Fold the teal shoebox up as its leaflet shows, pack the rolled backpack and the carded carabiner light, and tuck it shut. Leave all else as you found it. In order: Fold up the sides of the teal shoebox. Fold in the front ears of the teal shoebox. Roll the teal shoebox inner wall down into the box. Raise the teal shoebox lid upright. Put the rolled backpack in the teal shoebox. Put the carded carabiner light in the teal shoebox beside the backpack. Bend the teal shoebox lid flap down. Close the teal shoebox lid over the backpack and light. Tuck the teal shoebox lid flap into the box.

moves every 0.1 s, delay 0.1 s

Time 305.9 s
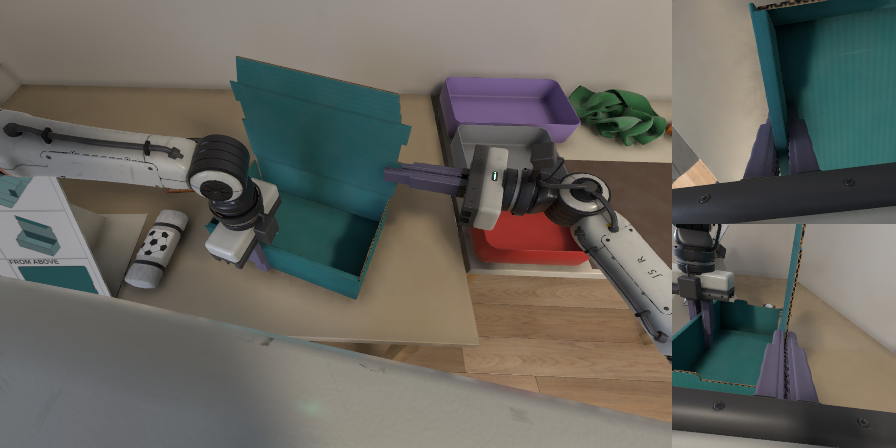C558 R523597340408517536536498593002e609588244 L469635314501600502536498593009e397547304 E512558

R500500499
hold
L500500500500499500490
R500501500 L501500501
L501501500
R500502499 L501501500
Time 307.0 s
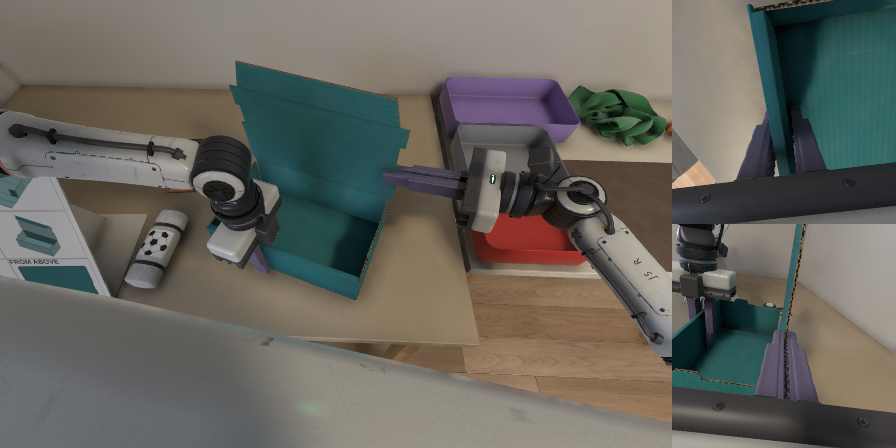C558 R522598339408517535536498593002e609589244 L469636314501600501536499593028e398548304 E512558

hold
hold
hold
L500496500
L500491500
L500484501
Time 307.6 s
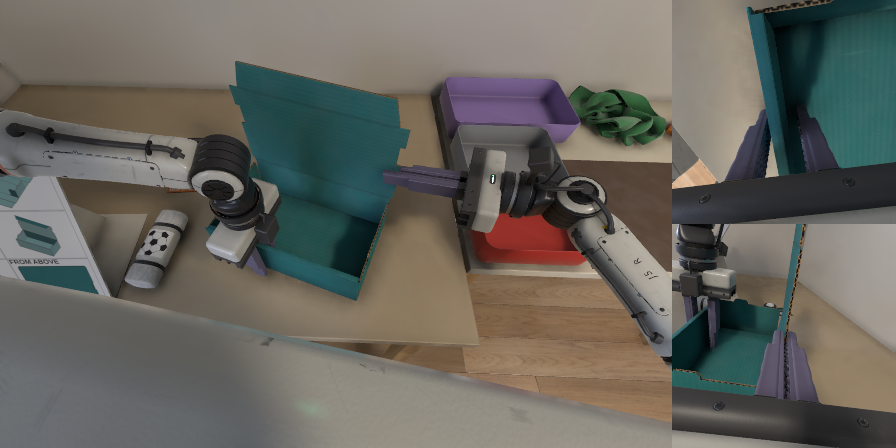C558 R522598339408517535535498594002e609589244 L469635314501600501536499593030e397547304 E512558

L500477501
L500469501
L500465501499500500503e496482500
L500466500e499481501
L499470500500500500504
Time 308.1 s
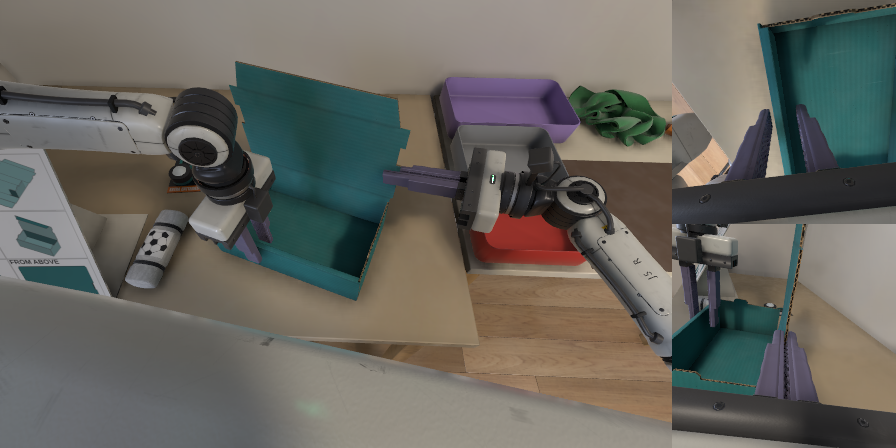C558 R522598339408517535535498594002e609589244 L469619315501600501536499593030e396541304 E512558

L499477500
L499483499499501501504
L497491499498505501500
L495496499497510501504
L491498499496513501500
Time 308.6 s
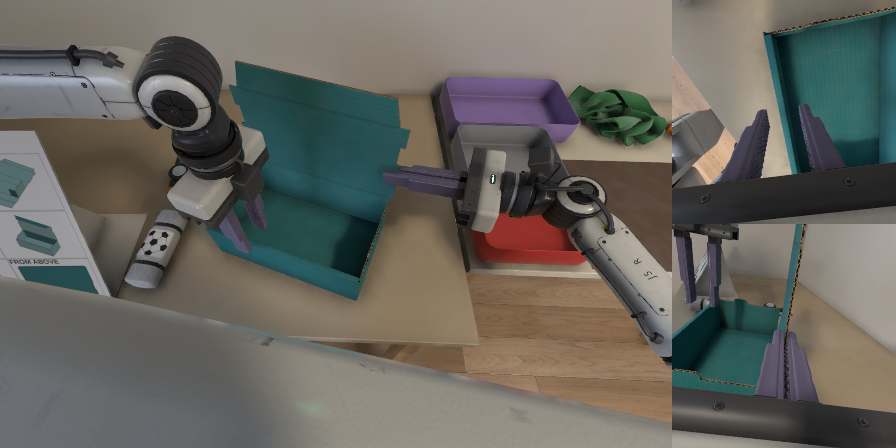C558 R522598339408517535535498594002e608589244 L468609314500600499541501591041e394536303 E512558

L489497499496513501503
L487497498497513501500
L485498498497513501504
L484498499496513501500
L483498500496513501503
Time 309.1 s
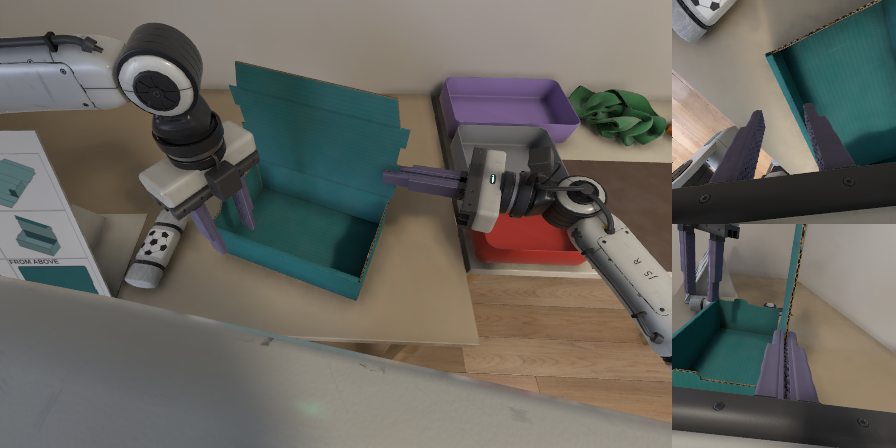C558 R522598339408517535535498594002e609589244 L461608313498600493563507578048e391535300 E512558

L481498500496513501500
L480498501497513501504
L480498501497513501500
L480499500496513501503
L481500502496513501500
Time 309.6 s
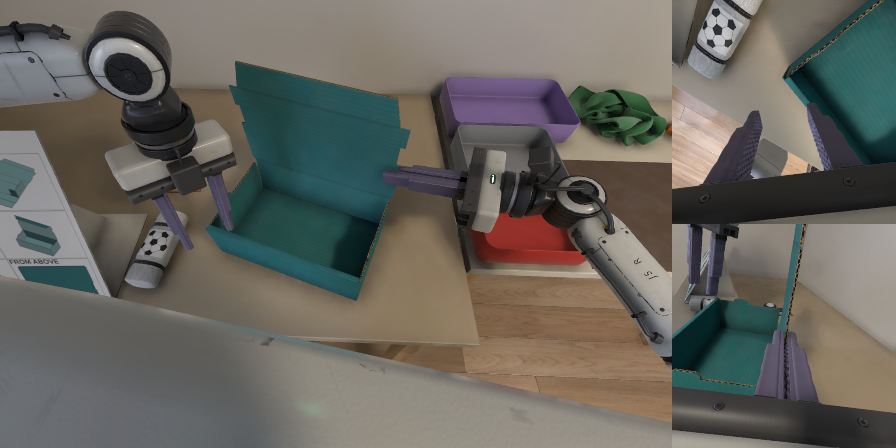C558 R522598339408517535535498594002e609589244 L450606313494599487580513558058e386535295 E512558

L482500503497513501504
L483500503497513501500
L483501504497513502500
L482502506498513502500
L482503507498514501505
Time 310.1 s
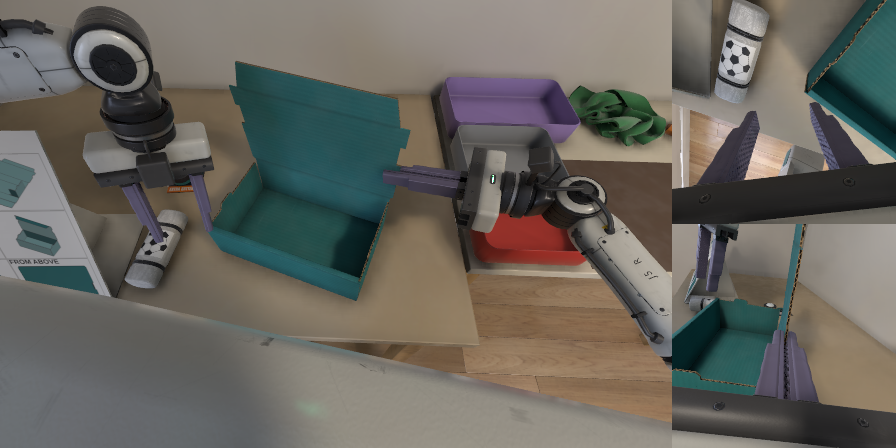C558 R522598339408517535535498594002e609589244 L440607315488598483592517535062e383535292 E512558

L481503506498514501500e497497496
L481503506498513501503
L482504507498513501500
L482505507498513502503
L483506507498513502500
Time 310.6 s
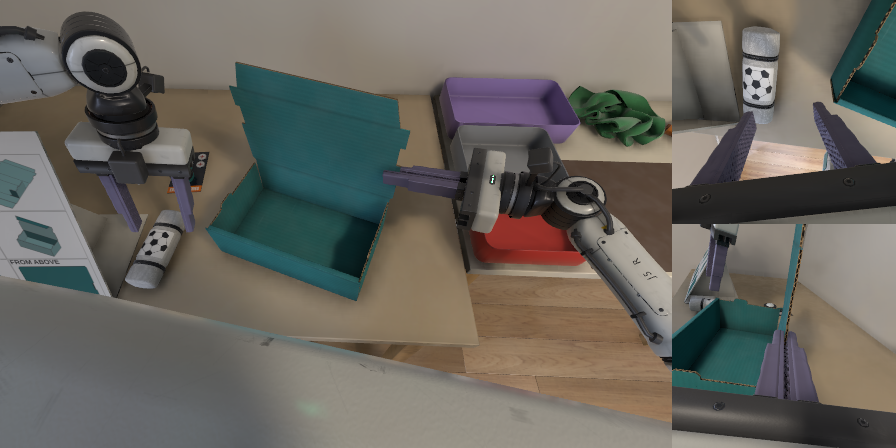C558 R522598339408517535535498594002e608589244 L430609319482597483598520509073e381535289 E512558

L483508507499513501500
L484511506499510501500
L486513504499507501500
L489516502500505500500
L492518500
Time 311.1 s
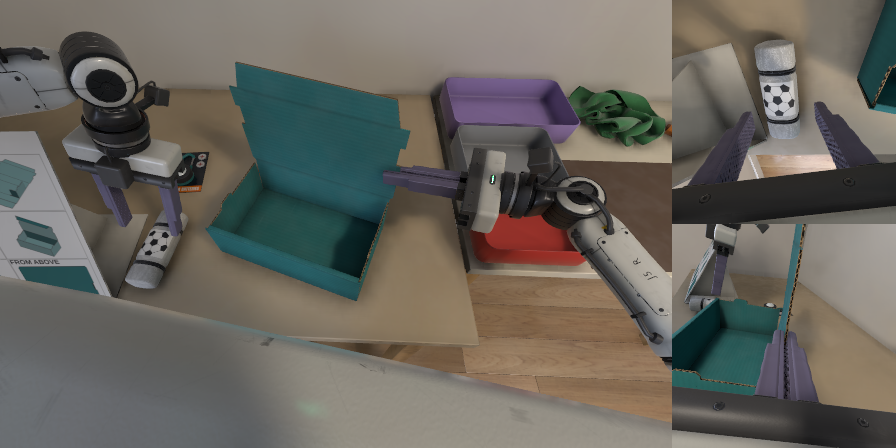C558 R522598339408517535535498594002e608589244 L421615322477596484597521490073e379536287 E512558

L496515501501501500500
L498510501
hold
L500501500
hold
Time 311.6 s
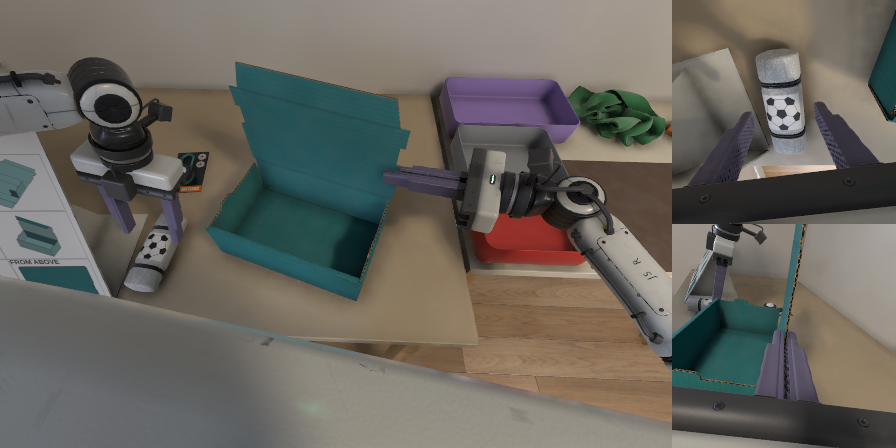C558 R522598339408517535535498594002e608589244 L419621322477596485597521488073e379538286 E512558

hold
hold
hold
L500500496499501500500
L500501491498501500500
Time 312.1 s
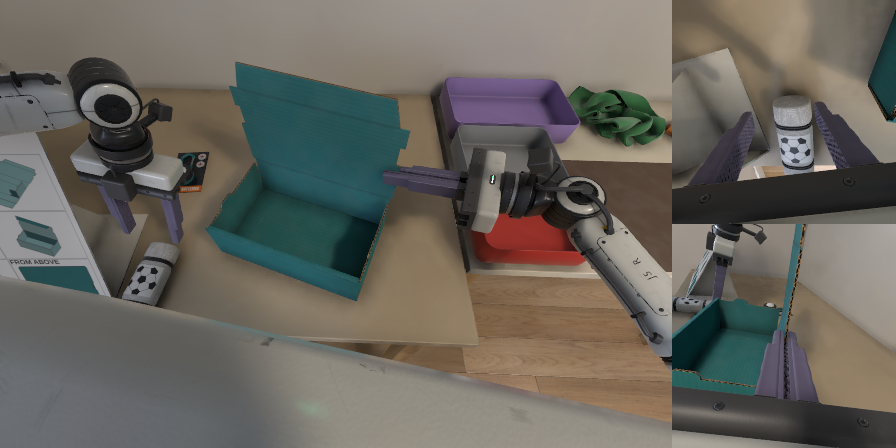C558 R522598339408517535535498594002e608589244 L419621322477596485597521488073e379538286 E512558

L500502486498501500500
L500503482497502500500
L500505481496502501500
L500506482496502501500
L500508485497502500500
